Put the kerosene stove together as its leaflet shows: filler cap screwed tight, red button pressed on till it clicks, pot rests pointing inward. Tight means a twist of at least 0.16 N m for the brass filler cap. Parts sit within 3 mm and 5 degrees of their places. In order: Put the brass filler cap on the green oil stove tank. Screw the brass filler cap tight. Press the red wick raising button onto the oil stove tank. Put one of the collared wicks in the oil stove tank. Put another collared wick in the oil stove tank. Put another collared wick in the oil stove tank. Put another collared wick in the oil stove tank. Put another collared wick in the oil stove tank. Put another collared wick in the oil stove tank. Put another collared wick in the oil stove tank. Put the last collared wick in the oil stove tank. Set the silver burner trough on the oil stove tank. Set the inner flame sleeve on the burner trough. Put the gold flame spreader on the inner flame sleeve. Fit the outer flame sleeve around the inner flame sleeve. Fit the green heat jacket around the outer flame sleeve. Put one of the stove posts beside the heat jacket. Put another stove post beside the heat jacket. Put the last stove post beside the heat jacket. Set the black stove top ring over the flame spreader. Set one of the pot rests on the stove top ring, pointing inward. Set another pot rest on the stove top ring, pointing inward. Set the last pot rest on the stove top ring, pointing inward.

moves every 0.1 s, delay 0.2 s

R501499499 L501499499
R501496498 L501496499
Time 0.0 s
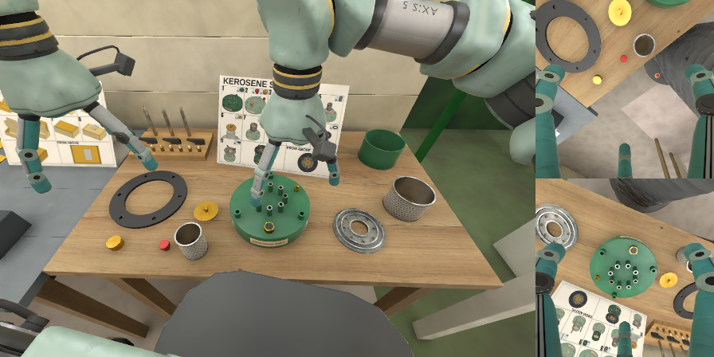C545 R507568322500600500402500521142t500418647i571541647m429541647e575522308 L432556320500600500598500479142t500582647i571459647m429459647e380493273

R501491498e500492500 L501490499e501492502
R501482498e500484500 L501482498e501483502
R501473499e499476500 L501473498e501475501
R501468499e499472500 L501468498e502472501
R501468499e499471499 L501468498e502472501
R501471498e499473500 L501471499e501473502
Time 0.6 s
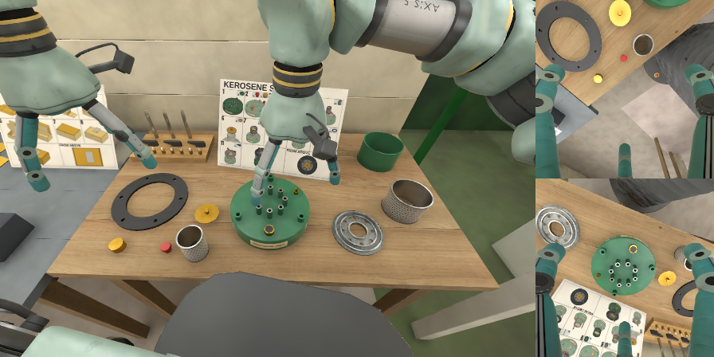C545 R507567322500600500402500521142t500418647i571541647m429541647e575520308 L432555320500600500598500478142t500582647i571459647m429459647e381492272

R501473498e499474500 L501473499e501474502
R501476499e500477501 L501475499e500475503
R501474499e500476501 L501474498e501474502
R501474499e500476501 L501474498e500474503
R501477498e500478502 L501477498e499475504
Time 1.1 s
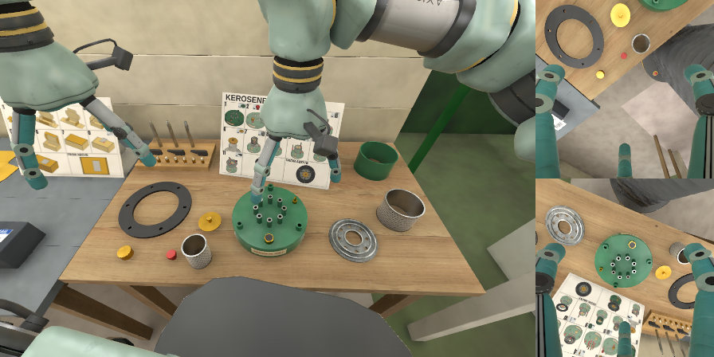C545 R507566322500600500402500521142t500418647i571541647m429541647e575520308 L432554320500600500598500479142t500582647i571459647m429459647e381491272

R501486498e500485502 L500485498e499483505
hold
hold
hold
hold
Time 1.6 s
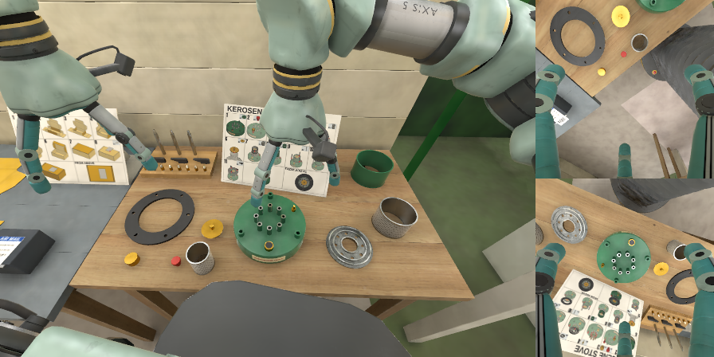C545 R507568322500600500402500521142t500418647i571541647m429541647e575523308 L432556320500600500598500479142t500582647i571459647m429459647e380494273

hold
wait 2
L500498499
L498498499501499500500
L495498499501498499500
L492499498501496499500
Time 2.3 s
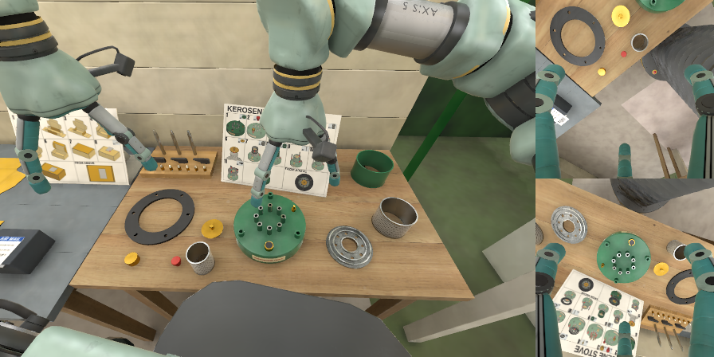C545 R507568322500600500402500521142t500418647i571541647m429541647e575522308 L432556320500600500598500479142t500582647i571459647m429459647e380494272

L488499497501495498500e492506491
L485499496501494498500e490507488
L482500496502494497500e488510486
L480501496502493497500e486513485
L478503496502492496500e484516484
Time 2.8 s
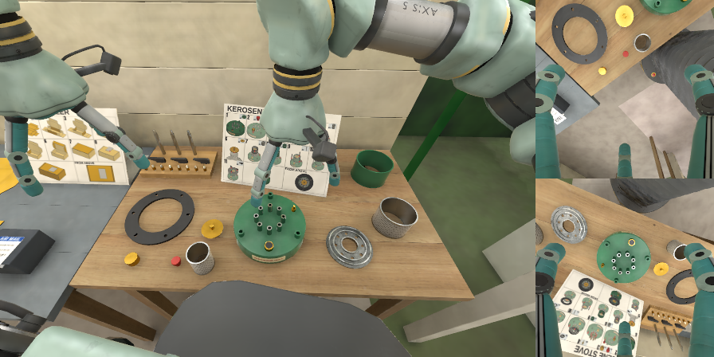C545 R507568322500600500402500521142t500418647i571541647m429541647e575522308 L427556320503600502599497485142t500582647i571459647m429459647e376497268

L477505495501491495500e483519484
L477507494501491494500e482522484
L477509494501491494500
L478512494501492494500
L480515494500492493500
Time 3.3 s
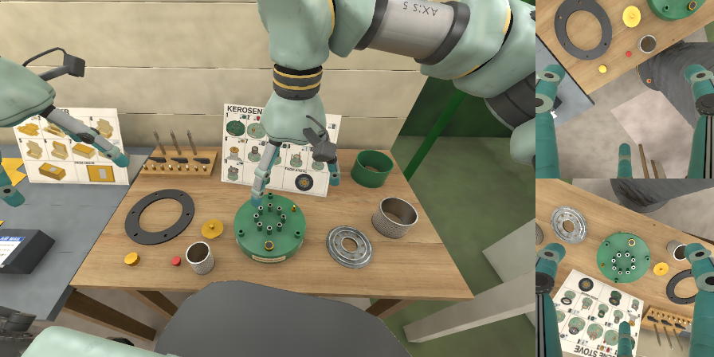C545 R507568322500600500402500521142t500418647i571541647m429541647e575522308 L418559319510599505599490497142t500582647i571459647m429459647e368506260

L483517495499493492500
L486520496499494492500e483537493
L489522498499495492500e484540497
L494524499498496492500e485542501
L498525501498498492500e488542507
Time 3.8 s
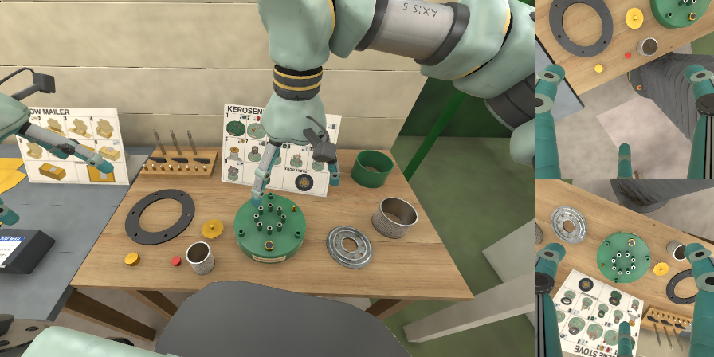C545 R508568322500600500402500521142t500418647i571541647m429541647e575522308 L410566318521598506597478508142t500582647i571459647m429459647e360522255

L503525503498499492500e490542511
L508525505498501493500e492542516
L513524506497502494500e495539522
L516523508497504495500e498536527
L519521510498505496500e500533530
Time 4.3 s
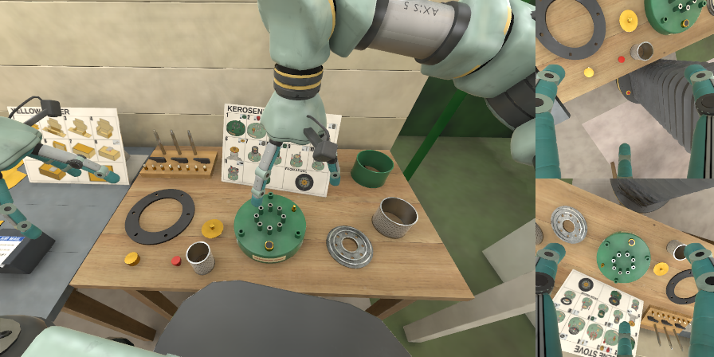C545 R508568322500600500402500521142t500418647i571541647m429541647e575522308 L410577319533594503594467511142t500582647i571459647m429459647e356539259

L522518511498507498500e503528533
L524515511499508499500e505521535
L525512511499508501500e508517537
Re498500500 L525509511499508502500e510512537
L524507512500508504500e512508537
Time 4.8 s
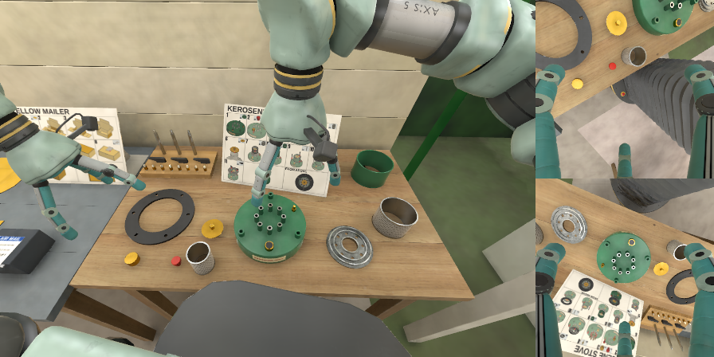C545 R508568322500600500402500521142t500418647i571541647m429541647e575522308 L419586324537593497593463504142t500582647i571459647m429459647e357550272

Re499500500 L523504512501508505500e513501537
L522502512501508507500e515495535
L519499511502508508500e515491533
L516497510502507509500e515486530
L514496509502507509500e514485527
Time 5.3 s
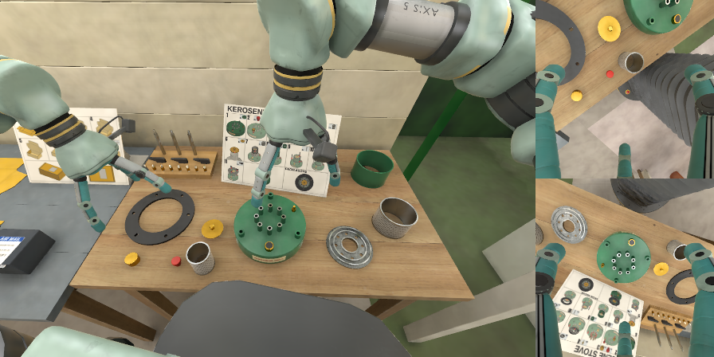C545 R508568322500600500402500521142t500418647i571541647m429541647e575522308 L428589329531595493595469493142t500582647i571459647m429459647e362550286

L511495509503506509500e514484524
L509494508503505509500e514481521
L506493507503504509500e513481518
L504492506503503509500e512481515
L503491506503502509500e511481513
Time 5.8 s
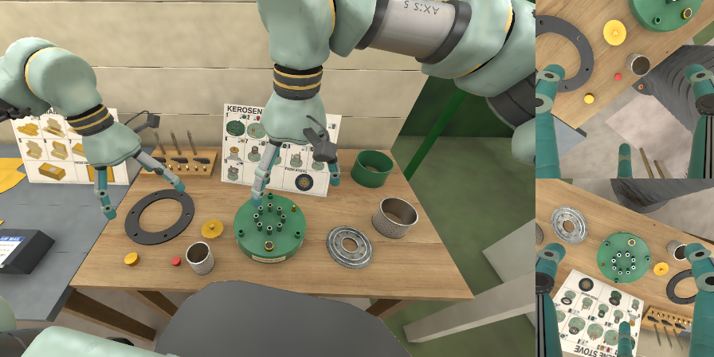C545 R507568322500600500402500521142t500418647i571541647m429541647e575522308 L433588333517598494597482483142t500582647i571459647m429459647e368543296

L502492505503502508500e511481511
L501492504503502507500e510483509
L500493503502501506500e508486507
L500494502502501505500e507489506
L500495501502500504500e506492505
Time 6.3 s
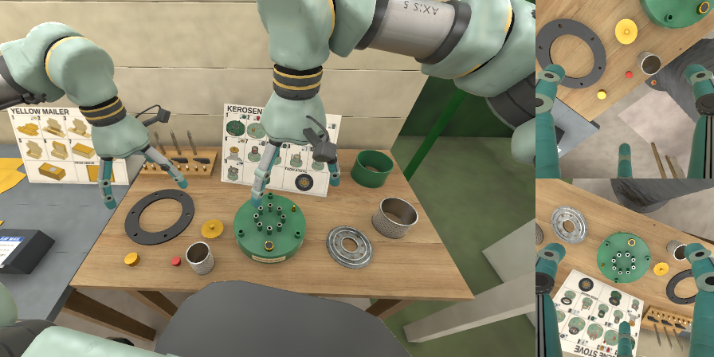C545 R507568322500600500402500521142t500418647i571541647m429541647e575522308 L433585336505600498598495479142t500582647i571459647m429459647e372536300

L500496501501500503500e504495504
Le503496503
hold
hold
hold
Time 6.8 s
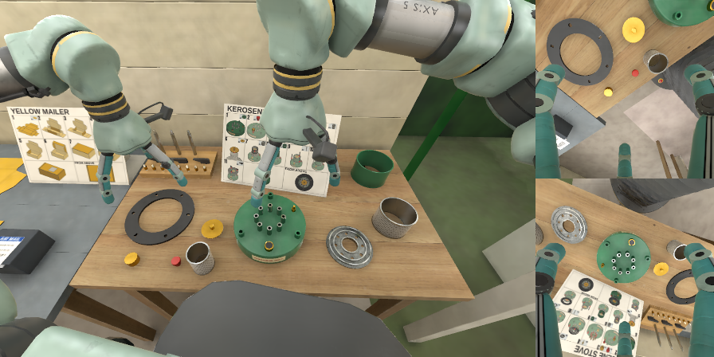C545 R507568322500600500402500521142t500418647i571541647m429541647e575522308 L432584338500600500598500479142t500582647i571459647m429459647e373533301

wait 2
L501497498
L502497497
L502497497
hold
L501498498
hold
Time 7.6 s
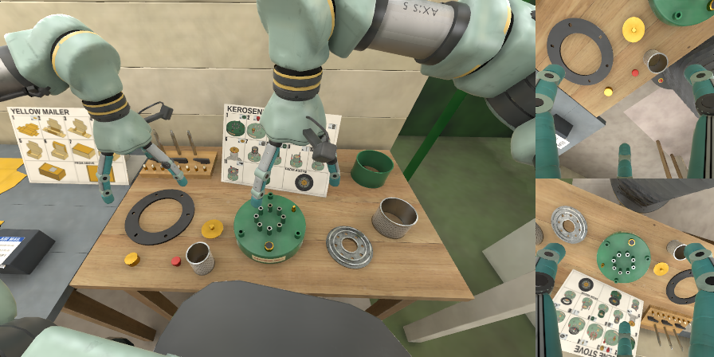C545 R507568322500600500402500521142t500418647i571541647m429541647e575522308 L433584337500600500598500479142t500582647i571459647m429459647e373533301

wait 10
B501500503
B504500514
B508501530
R500499500 B513501546
B517502558
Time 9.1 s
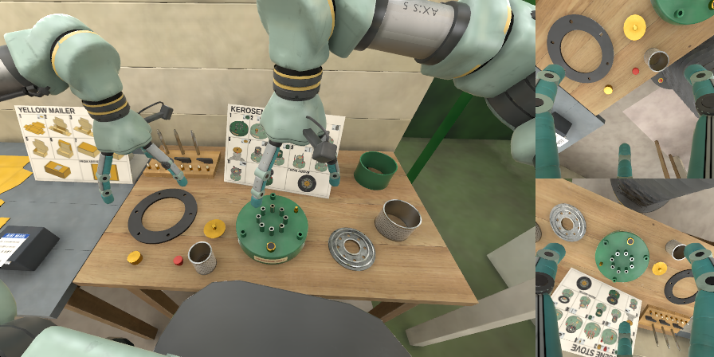C545 R507568322500600500402500521142t500418647i571541647m429541647e574522309 L432583337500600500598500479142t500582647i571459647m429459647e373533301

B518502564
B518502565
B517502560
B514501550
B510501536
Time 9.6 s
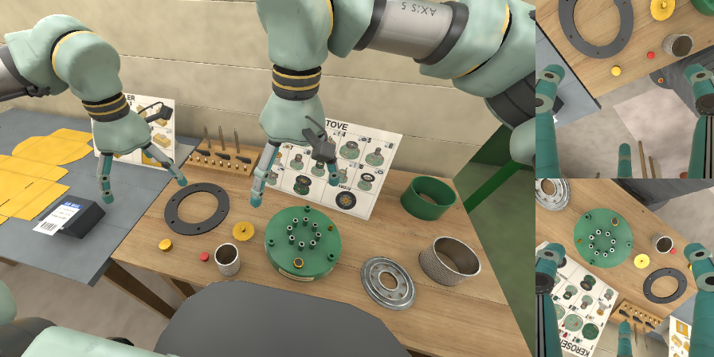C546 R507568321500600499402500521142t500418647i571541647m429541647e575522307 L432584337500600499598500479142t500582647i571459647m429459647e373533300

B505501519
hold
hold
hold
hold
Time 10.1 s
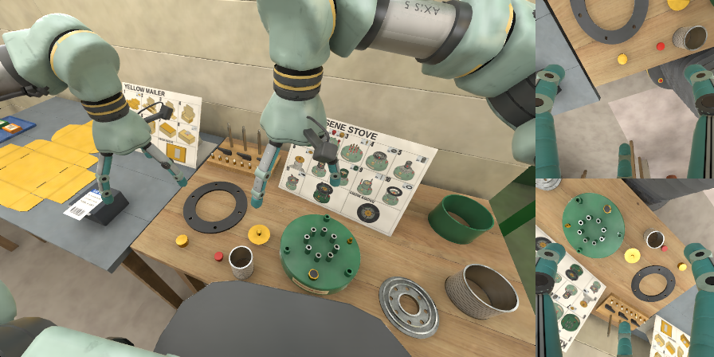C545 R507568321500600500402500521142t500418647i571541647m429541647e575522307 L433583337500600500598500479142t500582647i571459647m429459647e373533300

hold
hold
hold
hold
R510500496 L501499498500497500500t500498500i498501500m502501500
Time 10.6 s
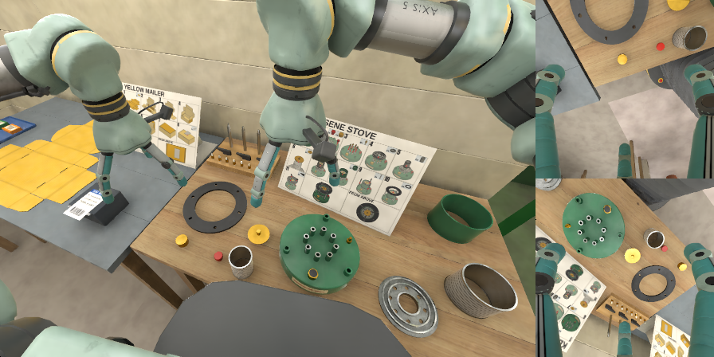C545 R507568322500600500402500521142t500418647i571541647m429541647e575522307 L433584337500600499598500479142t500582647i571459647m429459647e373533300

R522501494 L501501499500493500500t500490500i491505500m509505500
R541504491 L500505499500485500500t500488500i490506500m510506500
R558505487 L500511499500478501500t500489500i490506500m510506500
R570507484 L500524499500469501500t500493500i491505500m509505500
R575507483 L500538499501464501500t500494500i490506500m510506500
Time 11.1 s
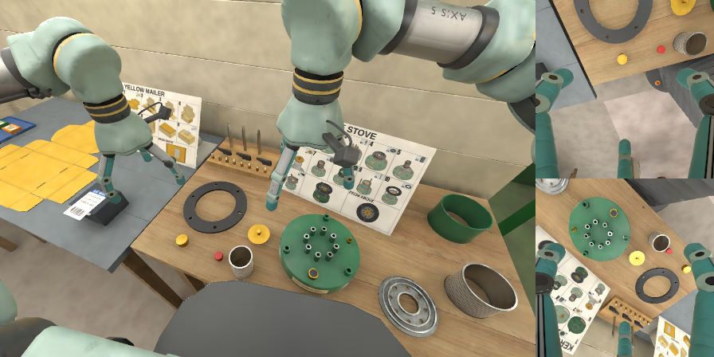C545 R519569319500600500402500521142t500418647i571541647m429541647e586524304 L432586337500600499600500493124t500570647i561465647m439465647e373534301

R576508482 L499553498501465500500t500495500i490505500m510506500
R575508482 L499563498501469500500t500494500i490505500m510505500
R575508482 L499569498500476500500t500493500i490506500m510506500
R576508483 L499571498500482500500t500492500i490506500m510506500
R577508483 L500572498501487500500t500492500i490506500m510506500
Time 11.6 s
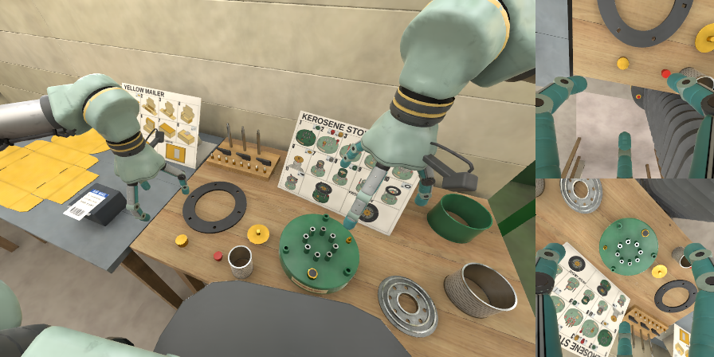C545 R550573312499600500402499521142t500418647i571541647m429541647e614528286 L431608338500600500592500540096t500561647i546473647m454473647e371545302

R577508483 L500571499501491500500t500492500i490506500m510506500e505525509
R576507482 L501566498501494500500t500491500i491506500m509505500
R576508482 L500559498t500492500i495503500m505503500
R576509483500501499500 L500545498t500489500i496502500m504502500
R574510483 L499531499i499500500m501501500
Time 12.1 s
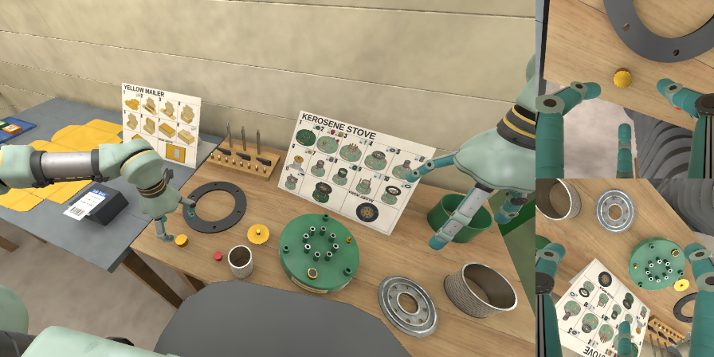C545 R583577305499600500402499521142t500418647i571541647m429541647e633533258 L431638338500600500585500552066t500547647i533481647m467481647e373556305

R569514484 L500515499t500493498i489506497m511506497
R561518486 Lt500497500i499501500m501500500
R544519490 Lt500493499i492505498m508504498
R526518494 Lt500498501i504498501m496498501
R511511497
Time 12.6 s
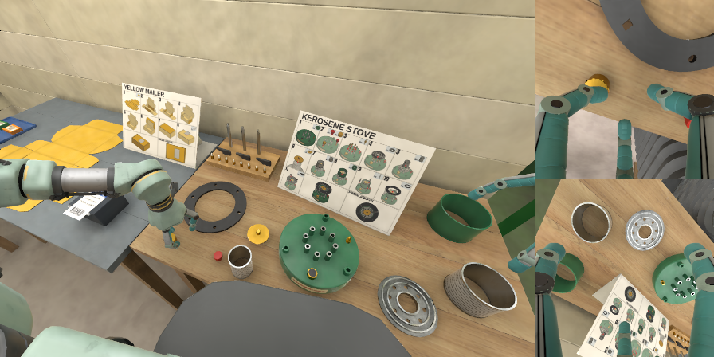C545 R611583299499600500402499522142t500418647i571541647m429541647e640540237 L431646338500600500585500552051t500537646i528484646m473484646e374560306

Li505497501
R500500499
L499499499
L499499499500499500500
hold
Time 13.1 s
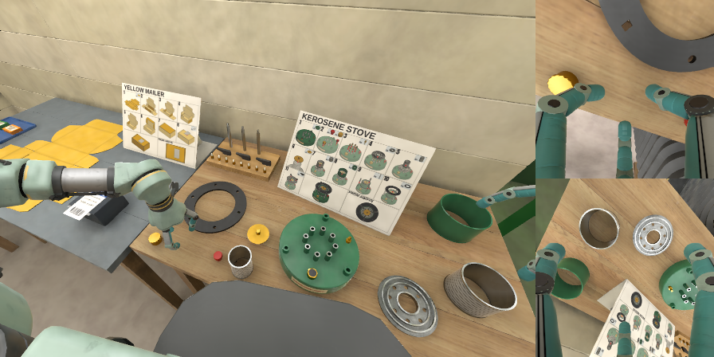C545 R614587298500600500402500522142t500418647i571541647m429541647e641542235 L431646338500600500585500552055t500536647i531482647m470483647e374560306

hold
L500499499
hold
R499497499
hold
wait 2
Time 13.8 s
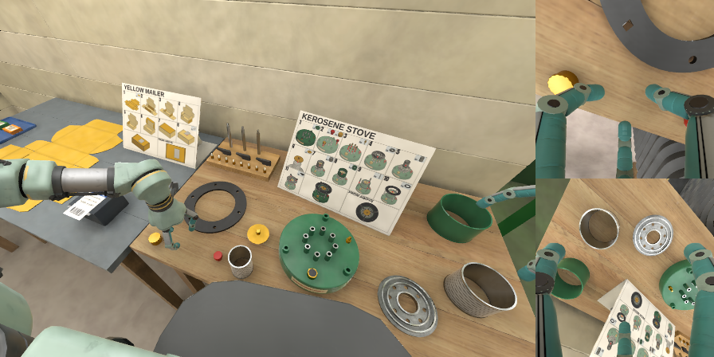C545 R613586298500600500402500522142t500418647i571541647m429541647e641542235 L431646338500600500585500553055t500536647i531482647m470483647e374560306

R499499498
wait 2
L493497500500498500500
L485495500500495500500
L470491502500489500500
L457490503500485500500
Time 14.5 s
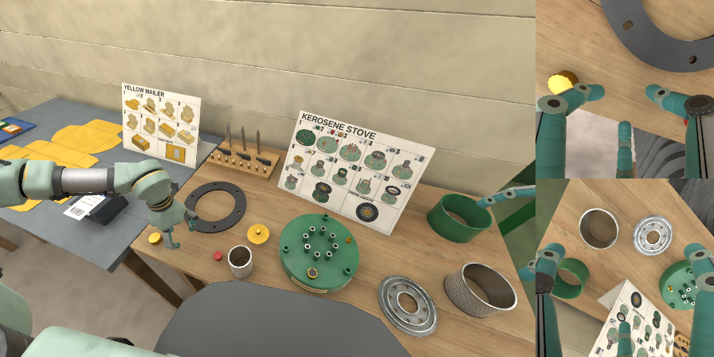C545 R613586298500600500402500522142t500418647i571541647m429541647e641542235 L430646338500600500584500554055t500536647i531482647m470483647e373560305

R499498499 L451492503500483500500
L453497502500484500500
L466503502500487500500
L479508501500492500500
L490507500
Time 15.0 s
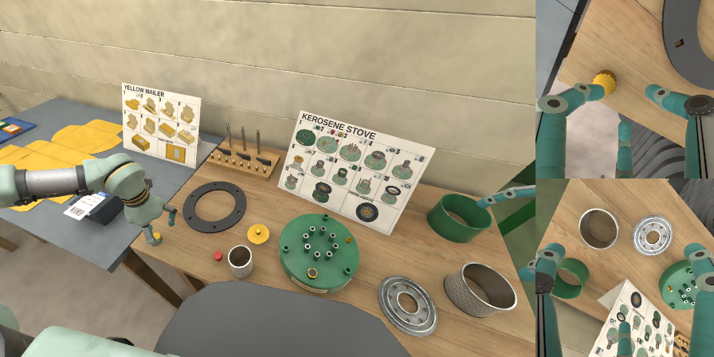C545 R613586298500600500402500522142t500418647i571541647m429541647e641542235 L413644340500600500571500571055t500536647i531482647m470483647e365558294

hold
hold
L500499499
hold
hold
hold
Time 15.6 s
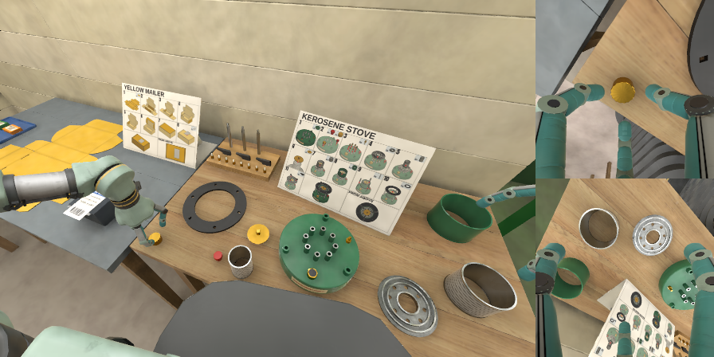C545 R613586298500600500402500522142t500418647i571541647m429541647e641542235 L409646340500600500567500574055t500536647i531482647m470483647e365559293

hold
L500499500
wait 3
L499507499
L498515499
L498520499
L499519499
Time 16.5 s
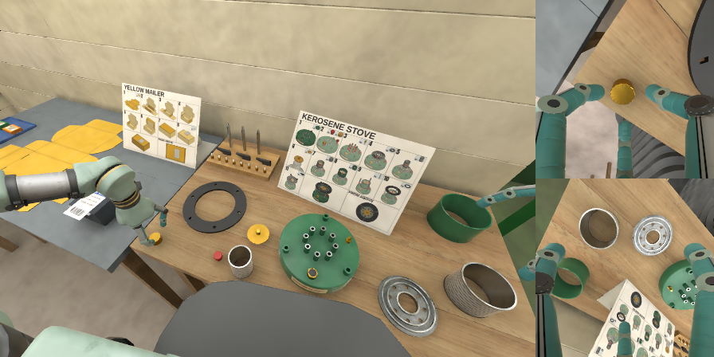C545 R613586298500600500402500522142t500418647i571541647m429541647e641542235 L409648340500600500567500574055t500536647i531482647m470483647e365559294

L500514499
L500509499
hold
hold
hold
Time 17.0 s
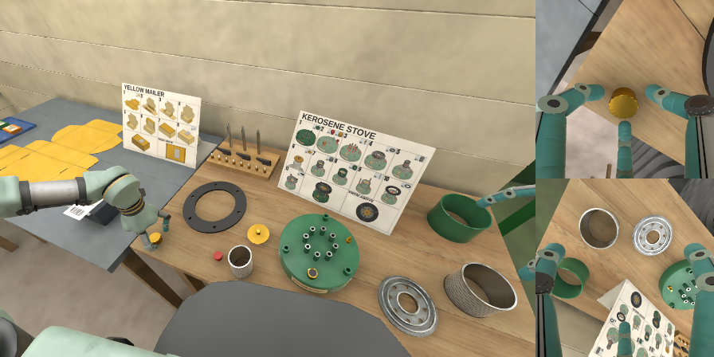C545 R613586298500600500402500522142t500418647i571541647m429541647e641542235 L409655340500600500567500574055t500536647i531482647m470483647e366562295

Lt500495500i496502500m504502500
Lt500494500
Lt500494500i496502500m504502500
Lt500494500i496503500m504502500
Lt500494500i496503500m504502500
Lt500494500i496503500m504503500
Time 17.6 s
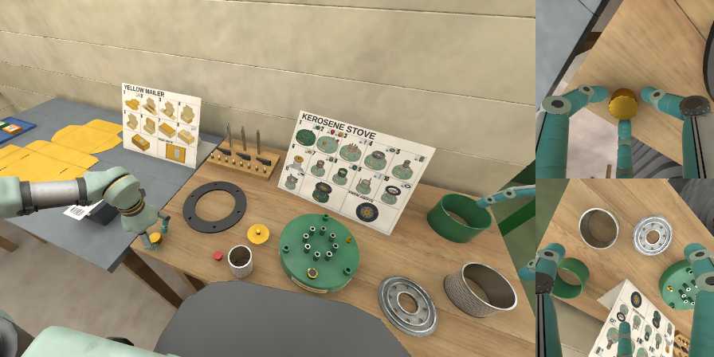C545 R613586298500600500402500522142t500418647i571541647m429541647e641542235 L409655340500600500567500574044t500529647i527485647m474485647e366562295

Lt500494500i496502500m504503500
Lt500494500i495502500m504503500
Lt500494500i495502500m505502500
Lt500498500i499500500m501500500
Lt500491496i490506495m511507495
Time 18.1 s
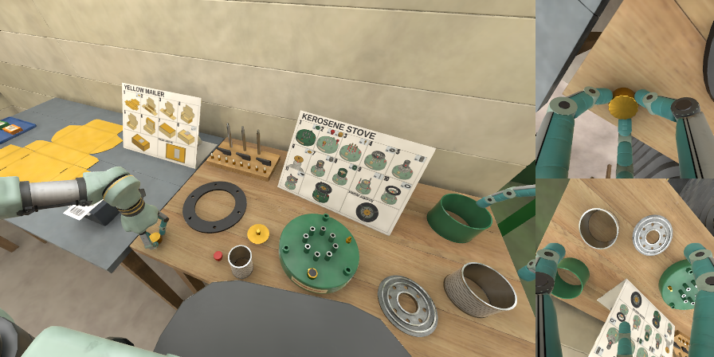C545 R613586298500600500402500522142t500418647i571541647m429541647e641542235 L409655340500600500567500574032t500522648i521487647m478487647e366562295

Lt500483491i480512488m521513488
L500498499t500478487i473516483m528517482
L500490499t500479488i474515484m527516483
L503480499t500482491i478513487m524514486
L511466496t500487494i482510491m519512490
L523457493
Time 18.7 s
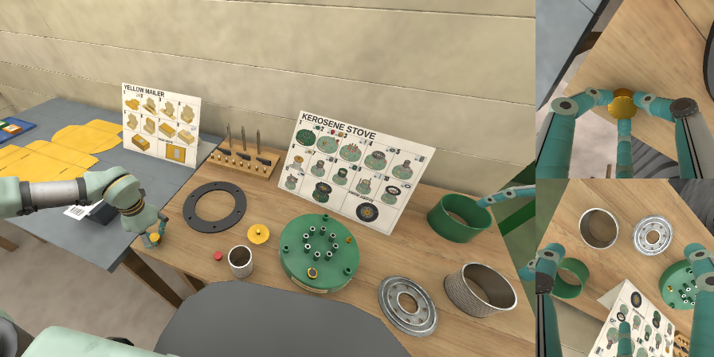C545 R613586298500600500402500522142t500418647i571541647m429541647e641542235 L409653340500600500567500574028t500519646i520488646m479487646e366561294

L536456489e505488510
L547461486e511487520
L555468484t500485493i480511490m521513489e517491528
L559475483t500486494i482510491m519512490
L560480483
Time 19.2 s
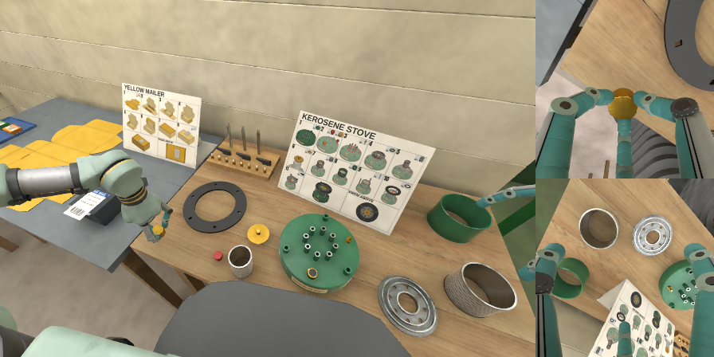C545 R613586298500600500402500522142t500418647i571541647m429541647e641542235 L422637337500600500567500574029t500520646i520488646m479488646e368556298

L561484482500500500500
L562487482
L563489482
L563491481
L563492481e557503544
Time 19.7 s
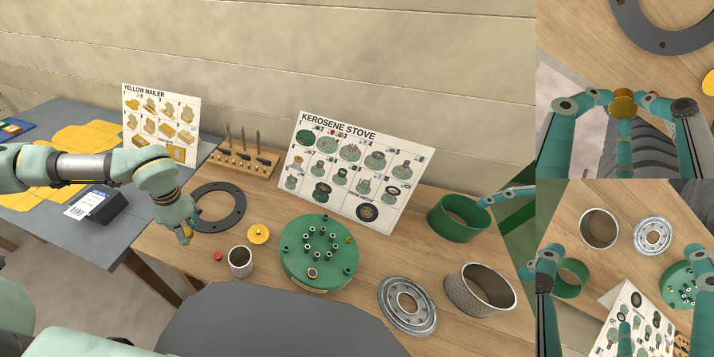C545 R613586298500600500402500522142t500418647i571541647m429541647e641542235 L448630329500600500567500574029t500520646i520488646m479488646e383556316

L562493481e563503541
L563493482
L562493482
L562493482
L562494481
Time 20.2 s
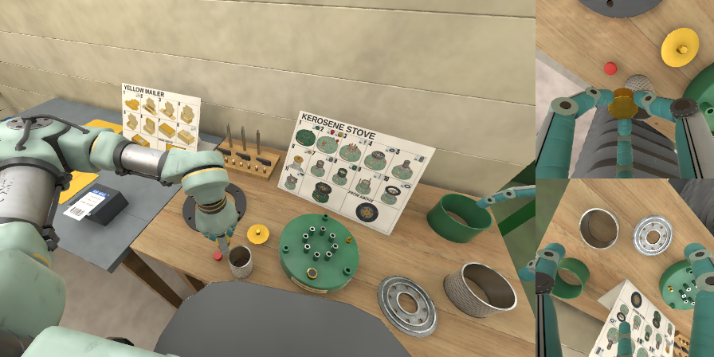C545 R613586298500600500402500522142t500418647i571541647m429541647e641542235 L475627321500600500567500574029t500520646i520488646m479488646e409558332

L563495481
L563496481
L562498482
L562502482
L560507482
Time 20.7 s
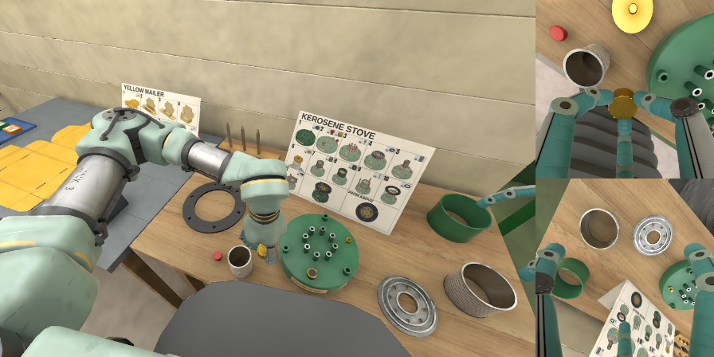C545 R613586298500600500402500522142t500418647i571541647m429541647e640542235 L502625313500600500567500574029t500520646i520488646m479488646e440560339

L553516484
L542525487t500485492i480510490m521513488
L526526491t500482491i478511488m523515486
L512522495t500480490i475513486m525516484
L503513498i474514485m527517483
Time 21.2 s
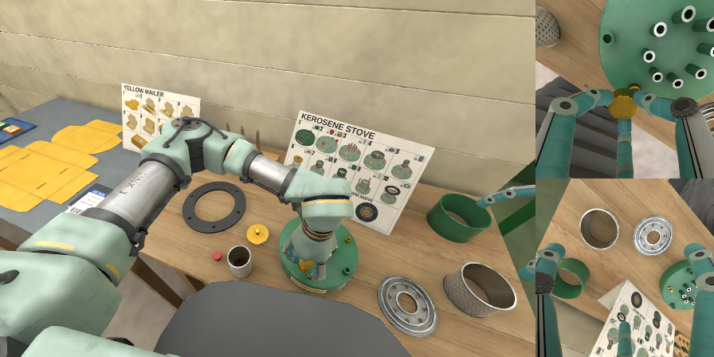C545 R613586298500600500402500522142t500418647i571541647m429541647e640542235 L525631306500600500567501574029t500520646i520488646m479488646e463567337

Li475514485
hold
hold
hold
hold
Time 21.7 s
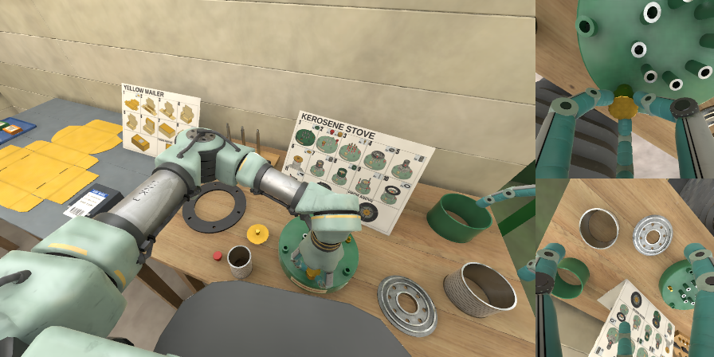C545 R613586298500600500402500522142t500418647i571541647m429541647e640542235 L527636306500600500567500574028t500520646i520488646m479488646e464569336

hold
L497499499
hold
hold
hold
hold
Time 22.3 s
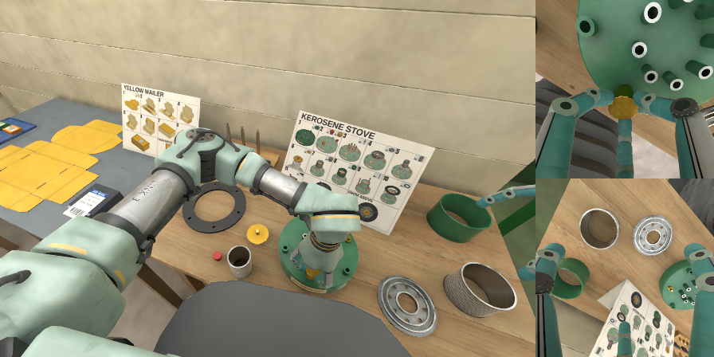C545 R613586298500600500402500522142t500418647i571541647m429541647e640542235 L527636306500600500567500574028t500520646i520488646m479488646e463569336

L500498500
L501499501
hold
hold
hold
hold
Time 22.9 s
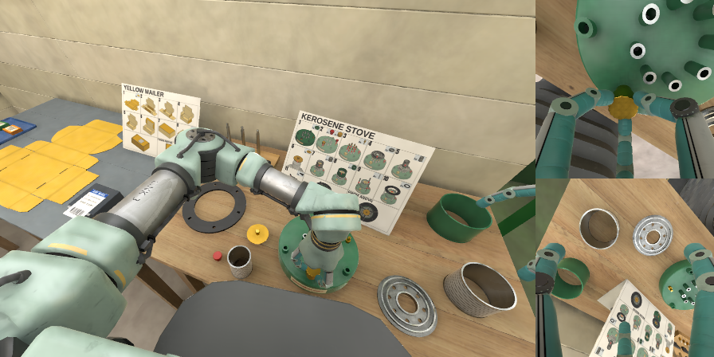C545 R613586298500600500402500522142t500418647i571541647m429541647e640542235 L527636306500600500567500574028t500520646i520488646m479488646e464569336

L499500500
L499502500
L499503499
L499504499
L499503499
L499503499
L499503499
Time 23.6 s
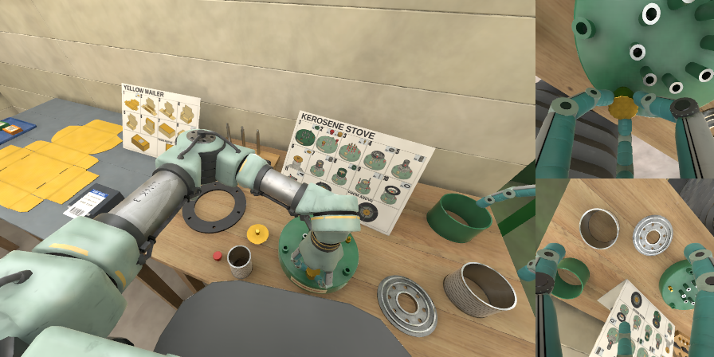C545 R613586298500600500402500522142t500418647i571541647m429541647e640542235 L527638306500600500567500574028t500520646i520488646m479488646e464570336

L499503499
hold
hold
hold
L499499499501520500500
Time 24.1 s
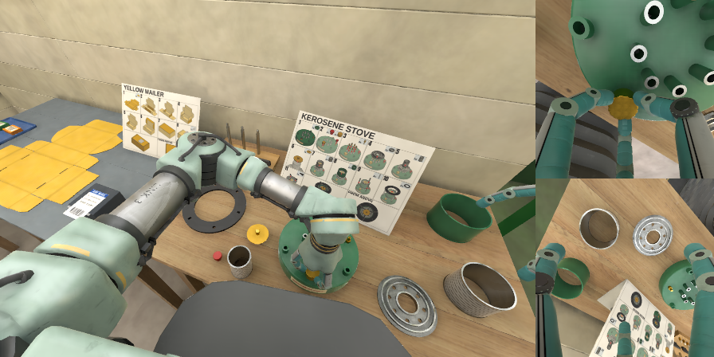C545 R613586298500600500402500522142t500418647i571541647m429541647e640542235 L527639306500600500567500574028t500520646i520488646m479488646e464571336

L500499499501539500500
L500499498500554500500t499480490i476514486m528515483
L500500498500558500500
L499500498500559500500
L499500498500555500500t499485493i481511490m521512488
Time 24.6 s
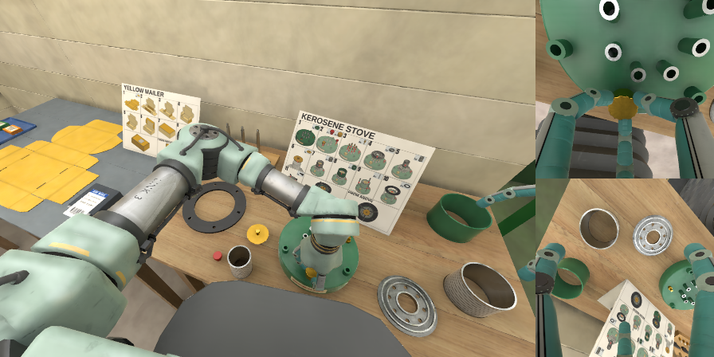C545 R613586298500600500402500522142t500418647i571541647m429541647e640542235 L527639306500600500595500530028t500520646i520488646m479488646e466565336

L499499498500539500500t500495498i493504497m508505497
L499498499500521500500t500501500i500499500m499500500
Lt500502500i502499500m498499500
L498497499t500503500i503499500m498498500
L497491499t500504500i503499500m497498500
